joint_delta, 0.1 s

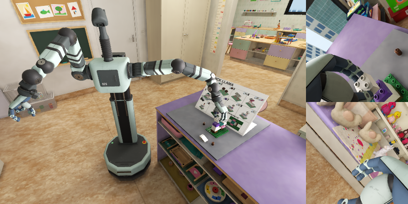R joints 157 -13 -9 102 19 -35 45, 523 -301 333, 0 0 -100, 50 -87 0, 47, tips 13 9 104, 20 69 105, 5 69 105, -8 34 55. L joints 121 52 -68 59 -56 -2 -1, 342 733 138, 0 0 -100, -87 -49 0, 26, tips 14 -19 104, 20 -57 106, 5 -57 105, -8 -36 47. Torso joints 747. Base. Camera 1064 322 752, -84 -1 -55, 0 100 -3

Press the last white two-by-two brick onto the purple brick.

R500500500500500500500501t500500500i500500500m500501500r500500500 L488506515495507505497486t503474491i498515495m500510497r500500500 B500500500
